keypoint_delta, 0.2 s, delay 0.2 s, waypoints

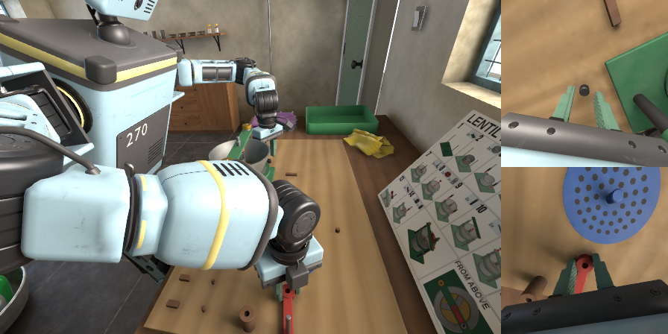R 34 437 246, 0 100 0, 95 0 32, 27. L 35 418 759, 0 100 0, -77 0 -63, 33. Base. Camera 1265, -5 52 85, 100 9 0

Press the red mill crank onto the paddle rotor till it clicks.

R500480510526500508474500492 L499500501 B500500500
